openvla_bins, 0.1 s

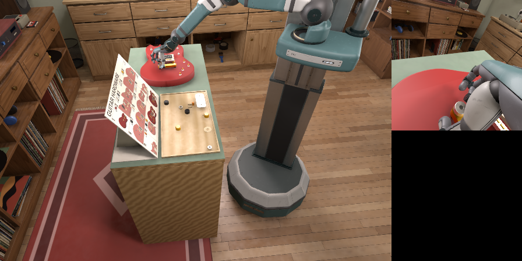R -222 -370 1484, -23 82 52, -65 -53 54, 37, tips 20 8 109, 16 78 108, 6 43 74. Base. Camera 1728, -2 -69 -72

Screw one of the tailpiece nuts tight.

128 127 128 128 128 128 80 128 128 128 128 128 128 128 128 128 128 128 128
